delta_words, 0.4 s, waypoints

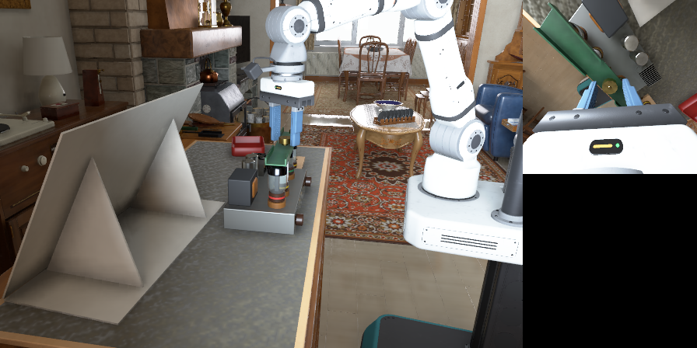R 51 239 878, 0 100 1, -69 -1 72, 46. Camera 1333, 0 34 94, 100 0 0

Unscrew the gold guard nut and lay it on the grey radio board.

R down 3 tipaway 0 close 29
